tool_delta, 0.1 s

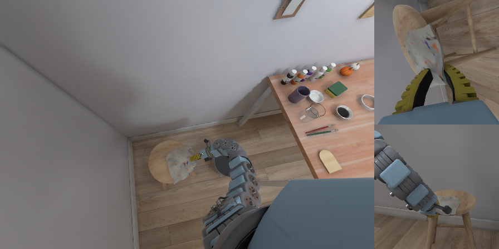R 41 1025 145, -73 64 -22, 62 76 18, 23. Base. Camera 1481, 0 93 36, 100 0 0

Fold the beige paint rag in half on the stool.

R499506489500500500507 B500500500
